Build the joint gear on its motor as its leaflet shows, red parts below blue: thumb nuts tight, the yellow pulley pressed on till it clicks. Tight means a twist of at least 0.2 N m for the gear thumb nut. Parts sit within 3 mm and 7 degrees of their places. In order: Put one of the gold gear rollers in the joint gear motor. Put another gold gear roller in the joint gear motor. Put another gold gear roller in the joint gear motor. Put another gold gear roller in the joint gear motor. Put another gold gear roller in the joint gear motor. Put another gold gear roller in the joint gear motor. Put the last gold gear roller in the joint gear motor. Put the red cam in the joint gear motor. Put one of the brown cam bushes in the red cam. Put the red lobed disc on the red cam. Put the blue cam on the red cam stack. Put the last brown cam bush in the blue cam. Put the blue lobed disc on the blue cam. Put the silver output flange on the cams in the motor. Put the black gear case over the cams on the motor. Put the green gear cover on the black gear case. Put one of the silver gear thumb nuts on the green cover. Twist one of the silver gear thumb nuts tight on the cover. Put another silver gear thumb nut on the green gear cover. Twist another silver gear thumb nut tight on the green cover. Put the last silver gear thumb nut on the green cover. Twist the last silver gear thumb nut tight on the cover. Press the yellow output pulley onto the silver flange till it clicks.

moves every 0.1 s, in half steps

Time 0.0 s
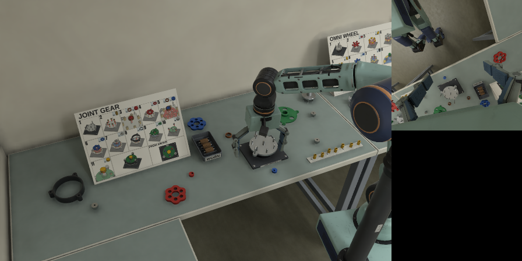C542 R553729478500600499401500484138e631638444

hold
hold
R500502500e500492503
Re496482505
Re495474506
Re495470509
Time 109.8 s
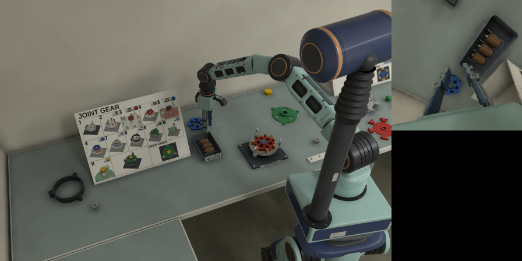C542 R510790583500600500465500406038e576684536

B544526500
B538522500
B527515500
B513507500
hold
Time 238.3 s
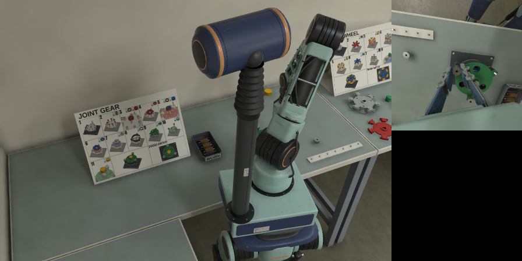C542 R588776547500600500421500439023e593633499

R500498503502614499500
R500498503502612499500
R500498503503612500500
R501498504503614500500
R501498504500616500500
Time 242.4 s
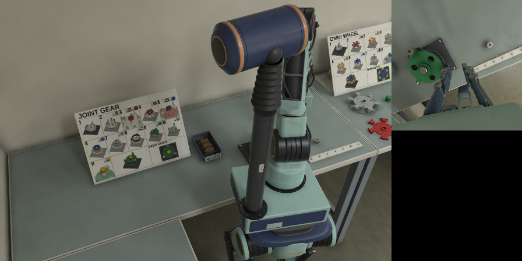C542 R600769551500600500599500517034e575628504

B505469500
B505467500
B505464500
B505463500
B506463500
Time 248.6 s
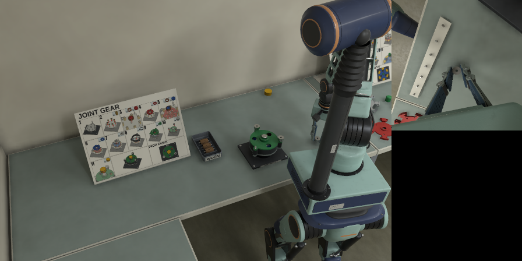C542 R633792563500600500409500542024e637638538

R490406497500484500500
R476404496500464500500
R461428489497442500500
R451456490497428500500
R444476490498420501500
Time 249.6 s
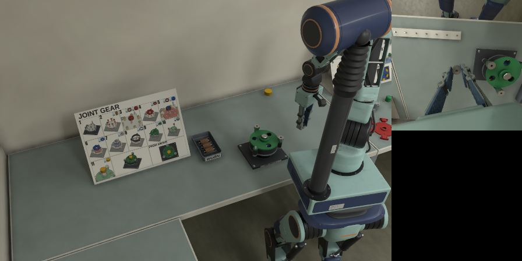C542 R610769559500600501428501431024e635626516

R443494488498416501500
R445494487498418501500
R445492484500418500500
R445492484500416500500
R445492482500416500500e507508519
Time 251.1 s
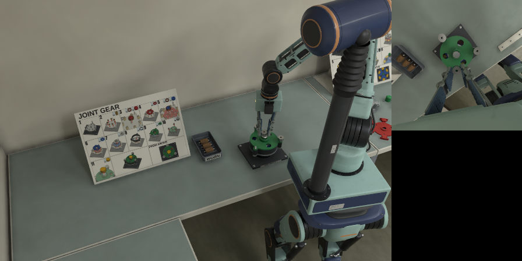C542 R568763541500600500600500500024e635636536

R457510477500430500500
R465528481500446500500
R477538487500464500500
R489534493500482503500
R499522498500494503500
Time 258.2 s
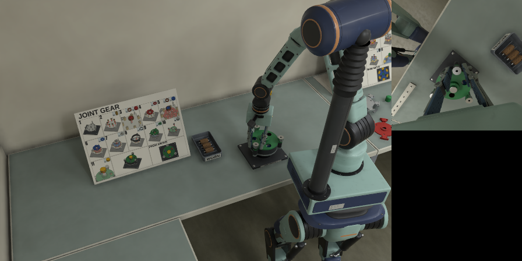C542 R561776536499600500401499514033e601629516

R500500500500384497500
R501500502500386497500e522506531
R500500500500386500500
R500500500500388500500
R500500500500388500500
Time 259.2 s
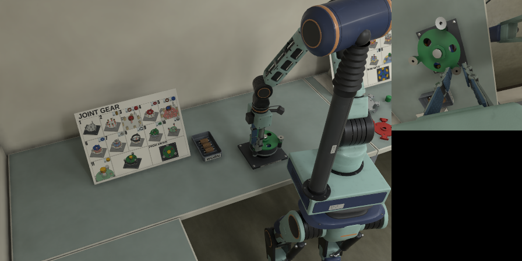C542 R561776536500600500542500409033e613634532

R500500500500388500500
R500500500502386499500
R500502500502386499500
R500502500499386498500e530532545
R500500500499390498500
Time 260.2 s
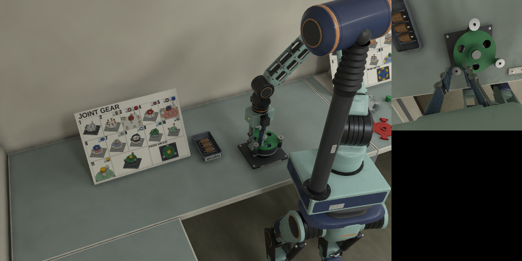C542 R561776536500600500590500544033e625646548

hold
R499500498500500500478
hold
R500500500
hold
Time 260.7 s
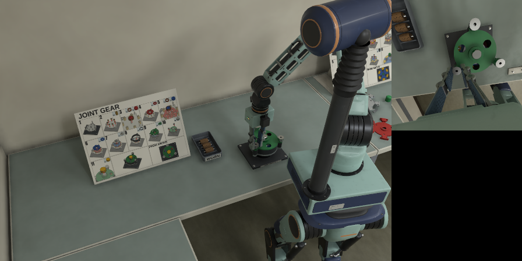C542 R561776536500600500590500544024e625646548

R501500502500508500500
R500500500500536500500
R500500500500570500500
R500500500500596500500
R500500500500608500500
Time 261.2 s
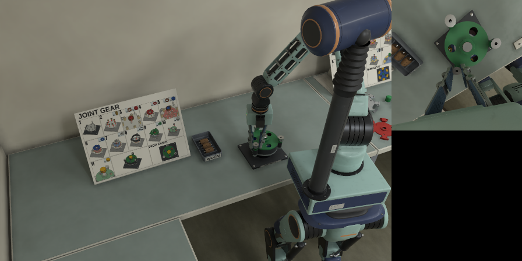C542 R561776536501600500599499488024e621642544

R500500500501612502500
R500500500501612502500e476476463
R500500500500614500500
R500500500500614500500
R500500500501614502500
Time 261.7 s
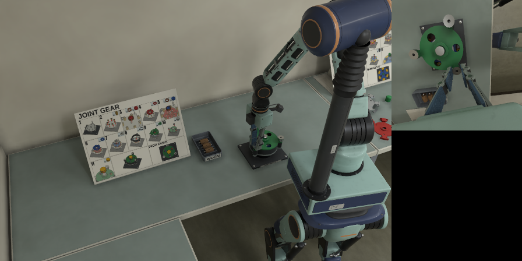C542 R561776536500600500538499407024e614635534

R500500500501612502500
R500500500500614500500
R500500500500614500500
R500498500501616502500
R500498500501614502500
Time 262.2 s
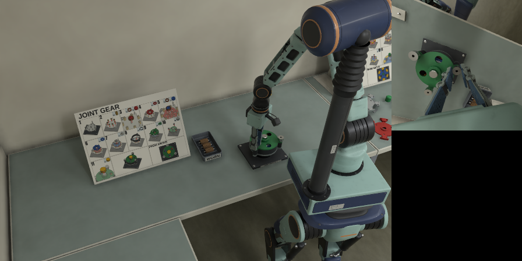C542 R561776536500600500436500423024e607631524

R500498500500612500500
R500498500498614501500
R500498500498614501500
R500498500501616502500e484494479
R500498500501614502500
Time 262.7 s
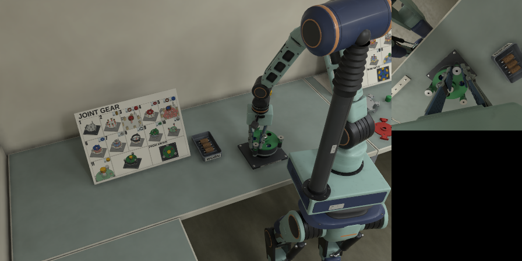C542 R561776536500600500402500519024e602630517

R500498500500614500500
R500498500498616501500
R500498500501614502500
R500498500500614500500
R500498500500612500500
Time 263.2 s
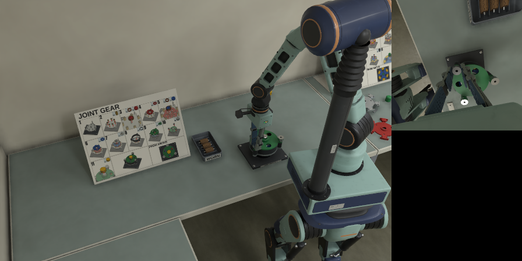C542 R561776536500600500470500596024e597629512

R500498500500602500500
R499498498500586500500
R500498497500550500500
hold
R502498499500502500500
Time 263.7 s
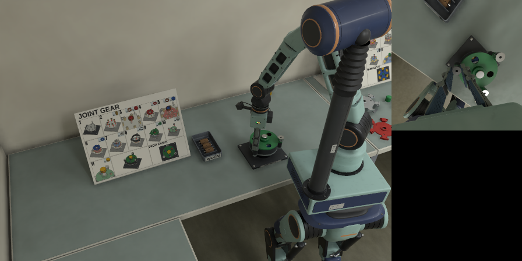C542 R561776537500600500521500598024e594629508

hold
hold
R499498498500498500514
R499498498500500500509
R500498500
hold
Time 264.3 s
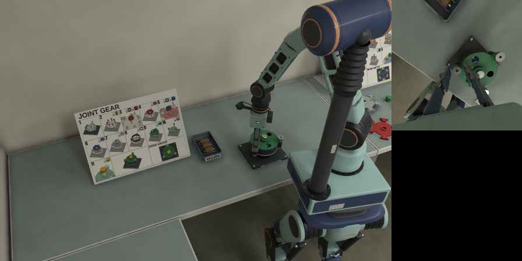C542 R561776536500600500521500598038e594629508

hold
hold
R500500500500494500500
R500502500500464500500
R500502500500430500500
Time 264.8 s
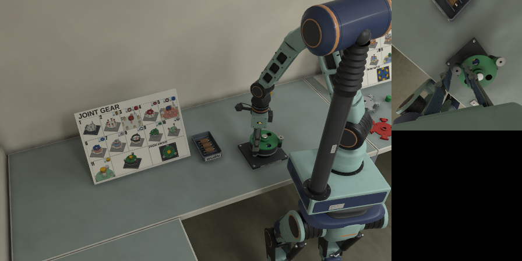C542 R561776536500600500503500600033e594629508

R501502502500404500500
R501500502500392500500
R500500500502386499500e522502526
R500500500502386499500
R500500500500386500500
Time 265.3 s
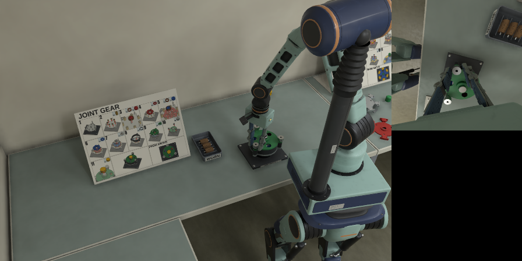C542 R561776536500600501416500554033e599629514

R500500500500386500500
R500500500500388500500
R500500500499386498500
R501500502500386497500
R501500502502388499500
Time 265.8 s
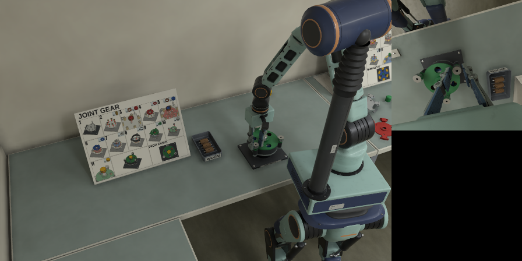C542 R561776537500600500412500452033e604630520

R500500500500386500500
R500500500499384498500e527510535
R500500500499386498500
R500500500500388500500
R500500500500386500500
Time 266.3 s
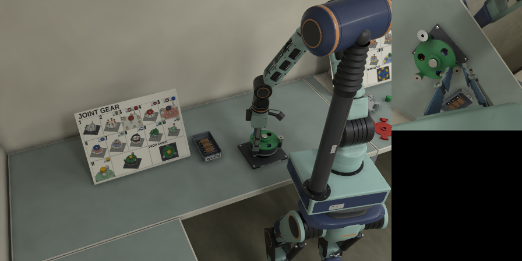C542 R561776536500600500500500400033e610633528

R500502500500386500500
R500502500502386499500e526520540
R500500500502386499500
R500500500500388500500
R500500500499384498500
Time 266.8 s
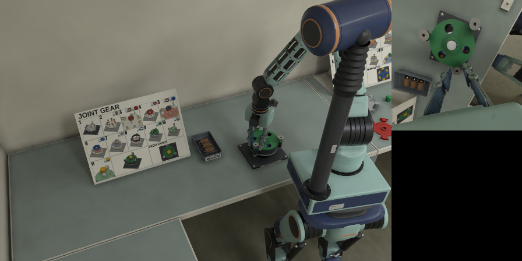C542 R561776536500600500588500453033e618638539

R500500500500386497500
R498502501500390500500
R500502500500398500500
R501500502500414500500e523528530
R500500500500448500500
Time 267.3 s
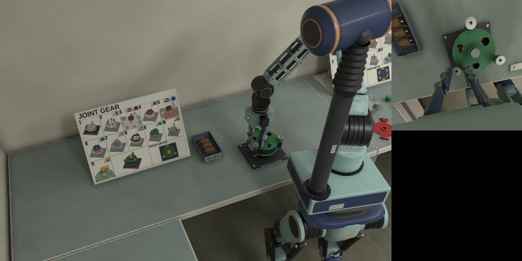C542 R561776537500600500591500541033e624646548

hold
hold
hold
R500500500500500500478
hold
hold
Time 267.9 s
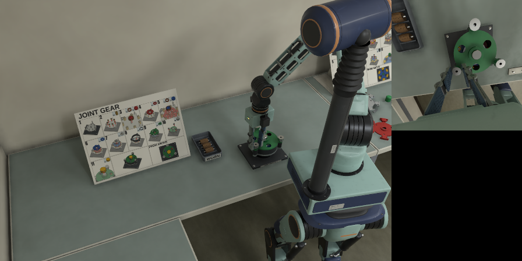C542 R561776537500600500590500544026e625647549

hold
hold
hold
R502500499500506500500
R502500499500536500500
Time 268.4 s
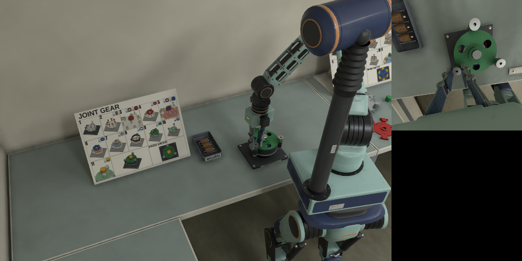C542 R561776536500600500591500542023e625646549

R500500500500570500500
R500500500500594500500
R500500500500608500500
R500500500500614500500
R500500500500612500500e475476464
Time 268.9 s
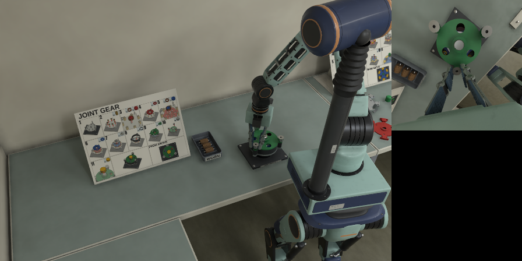C542 R561776536500600500591500458023e618639540

R500498500500614500500
R500498500500614500500
R500498500501614502500
R500498500501614502500
R498498501500614500500
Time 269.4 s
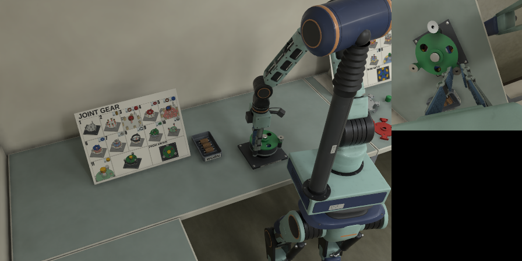C542 R561776536500600500506500400023e611634530

R498498501500614500500
R498498501501614502500
R498498501501614502500e482490473
R498498501501614502500
R498498501500614500500
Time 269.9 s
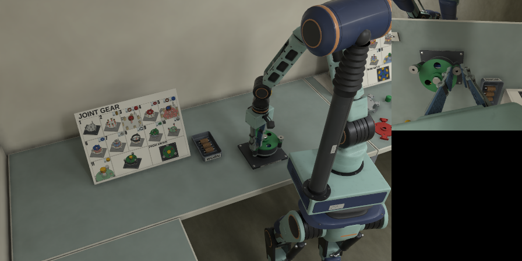C542 R561776536500600500415500447023e605631522

R498498501500612500500
R500498503501614502500
R500498503501614502500
R501498502501612502500
R501498502501616502500
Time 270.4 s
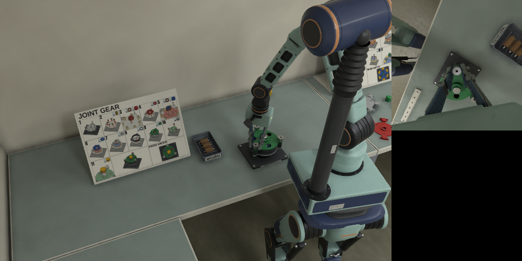C542 R561776536500600500413500549023e599630515

R501498502501614502500
R500498500500614500500
R500498500500612500500
R500498500500602500500
R500496500500586500500e493498485
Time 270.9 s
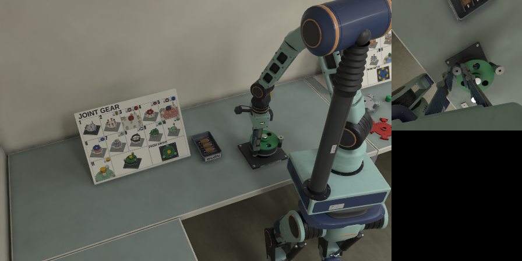C542 R561776537500600500499500600023e594629509

R500496500500550500500
hold
R500496500500502500500
hold
R500496500500500500514
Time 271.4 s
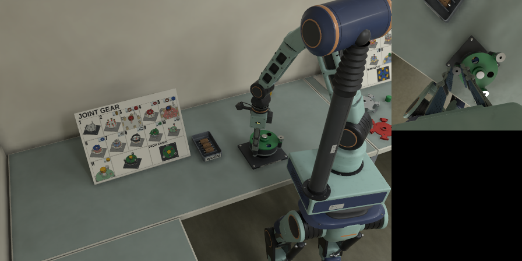C542 R561776537500600500521500598023e594629508

R502496499500500500510
hold
R502500499
R500502500500494500500
R500502500500464500500
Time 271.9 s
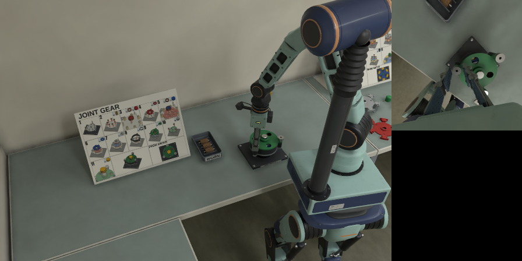C542 R561776537500600500516500599033e594629508

R500502500500430500500
R500502500500404500500
R500502500502390499500
R501500502502386499500
R500500500500388500500
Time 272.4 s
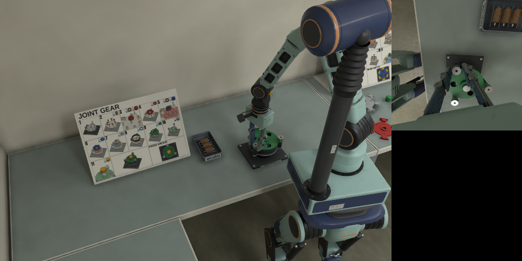C542 R561776537500600501429500570033e598629513

R500500500499388498500
R500500500499388498500e522504528
R500500500500386500500
R501500502500384500500
R500500500500384500500
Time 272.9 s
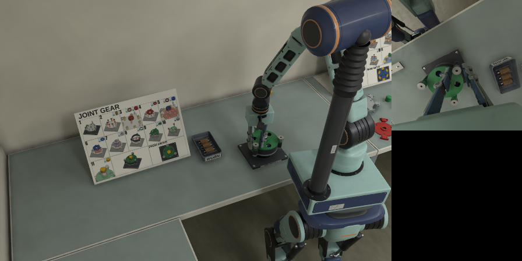C542 R561776537500600500404500472033e603630519

R500500500500386500500
R500500500502386499500e523508533
R500500500502384499500
R500500500499388498500
R500500500499388498500
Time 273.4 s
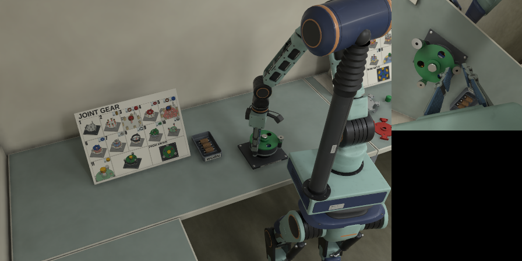C542 R561776536500600500479500402033e609633528

R501502502500388500500
R501502502500386500500
R500500500500386500500
R500500500502386499500
R500500500502386499500e529524541
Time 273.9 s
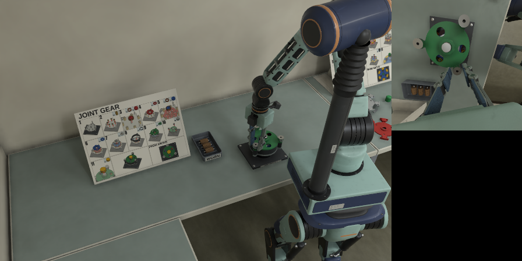C542 R561776537500600500576500435033e616637536

R500500500500386500500
R500500500500386500500
R500502500502388499500
R500502500502400499500
R500500500499414498500e523530530
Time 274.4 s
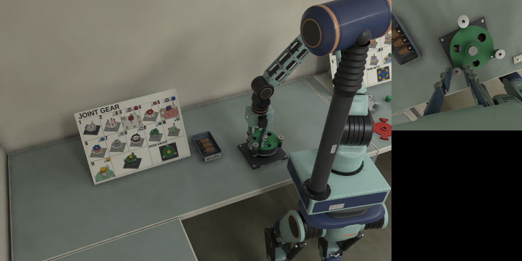C542 R561776537500600500595500530033e623644547

R502500499499450498500
R500500500500482500500
hold
hold
R500500500500500500478
